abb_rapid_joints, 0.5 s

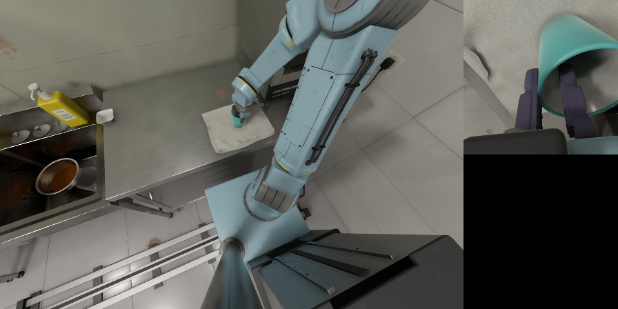R joints 48 19 48 140 -43 29 -67, 389 -33 72, 10 0 -100, 100 0 10, 16. Torso joints 490. Camera -1 162 607, 42 -16 -90, -36 -93 0
MoveAbsJ [47.6,19.3,48.4,139.9,-42.6,29.4,-67.2], vmax, fine, tool0;
g_MoveTo 15.8;
Set_torso [490.4];

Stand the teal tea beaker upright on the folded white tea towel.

MoveAbsJ [48.3,18.5,48.8,141.1,-42.1,28.6,-67.2], vmax, fine, tool0;
g_MoveTo 26.0;
